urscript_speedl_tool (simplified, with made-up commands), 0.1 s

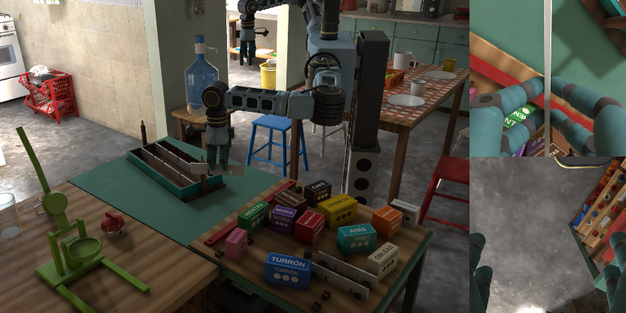R 48 474 1900, 0 100 0, -16 0 -99, 112, tips 19 -66 131, 19 66 131, -19 66 131, -19 -66 131. L -61 606 1148, 0 100 0, 12 0 99, 0, tips 18 7 130, 19 -8 130, -19 -8 131, -19 7 131. Base. Camera 779, -1 45 89, 100 2 0

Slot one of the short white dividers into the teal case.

right: speedl(in_tool([0.000, 0.000, 0.000, 0.00, 0.00, 0.00]), a=5)
right: rq_move(0)
right: set_thumb([0.000, 0.000, 0.000])
right: set_index([0.000, 0.000, 0.000])
right: set_middle([0.000, 0.000, 0.000])
right: set_ring([0.000, 0.000, 0.000])
left: speedl(in_tool([0.148, 0.221, -0.042, -0.01, -0.01, -0.60]), a=5)
left: rq_move(255)
left: set_thumb([0.000, 0.000, 0.000])
left: set_index([0.000, 0.000, 0.000])
left: set_middle([0.000, 0.000, 0.000])
left: set_ring([0.000, 0.000, 0.000])
set_base([0.000, 0.000, 0.00])
